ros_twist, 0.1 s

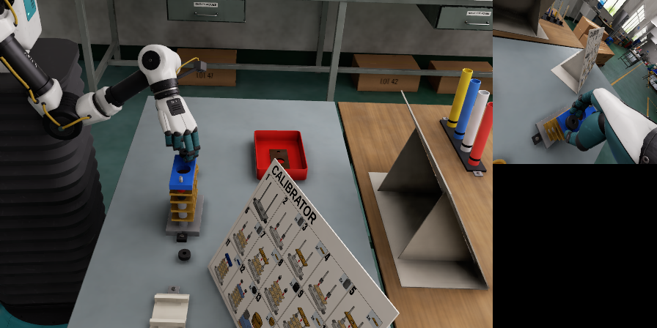R 456 -301 967, 0 0 -100, 43 -90 0, 32, tips 15 21 124, 23 68 125, 7 68 125, -10 42 57, -22 41 51. Base. Camera 498 -1347 1683, 8 81 -58, 100 -8 3

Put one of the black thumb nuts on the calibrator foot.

twist: {linear: {x: -0.002, y: 0.000, z: -0.003}, angular: {x: -0.01, y: -0.02, z: 1.24}}
gripper: {position: 0.044}
thumb: {thumb_x: 0.001, thumb_y: 0.026, thumb_z: 0.000}
index: {index_x: 0.000, index_y: 0.000, index_z: 0.000}
middle: {middle_x: 0.001, middle_y: -0.025, middle_z: 0.000}
ring: {ring_x: 0.000, ring_y: 0.000, ring_z: 0.000}
little: {little_x: 0.000, little_y: 0.000, little_z: 0.000}
cmd_vel: {linear: {x: 0.000, y: 0.000}, angular: {z: 0.00}}
